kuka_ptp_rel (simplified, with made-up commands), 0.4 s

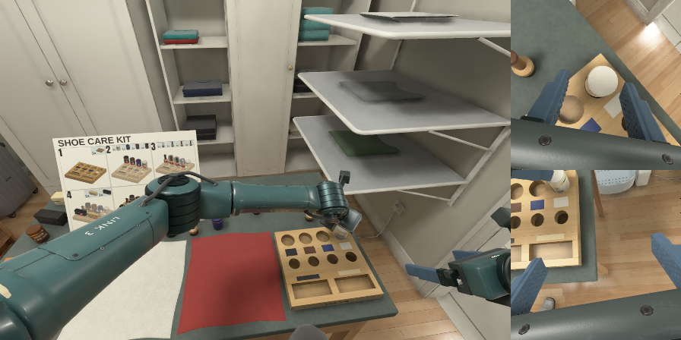R joints 54 86 -74 129 -120 41 -154, 422 -294 1015, 55 28 -79, 45 -89 0, 110. L joints 69 -1 -92 67 -134 53 -133, 562 -131 940, 49 -32 -81, -54 -84 1, 54. Torso joints 498. Base. Head 12 38. Camera 114 17 1438, 77 16 -62, 21 -98 0

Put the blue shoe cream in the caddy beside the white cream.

R: PTP_REL {A1 0.00, A2 0.05, A3 -0.01, A4 0.00, A5 0.05, A6 -0.05, A7 -0.05}
L: PTP_REL {A1 0.09, A2 12.62, A3 1.78, A4 15.45, A5 -2.18, A6 8.06, A7 8.80}
